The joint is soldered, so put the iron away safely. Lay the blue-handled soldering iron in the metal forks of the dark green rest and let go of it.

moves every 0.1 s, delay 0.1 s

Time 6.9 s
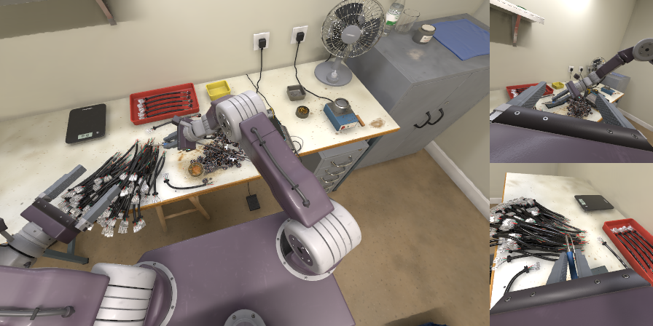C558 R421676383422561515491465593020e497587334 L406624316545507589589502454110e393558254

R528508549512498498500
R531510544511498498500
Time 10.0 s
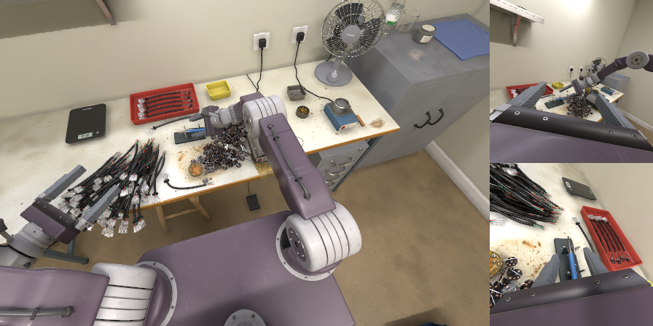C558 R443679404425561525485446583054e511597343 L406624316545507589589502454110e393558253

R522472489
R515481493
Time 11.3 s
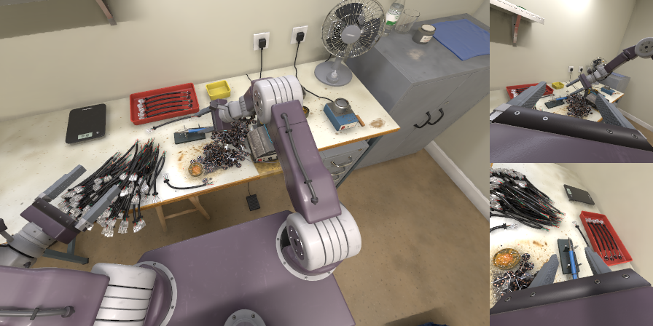C558 R451668400424561524484447583060e516581341 L406624316545507589589502454110e393558254

done
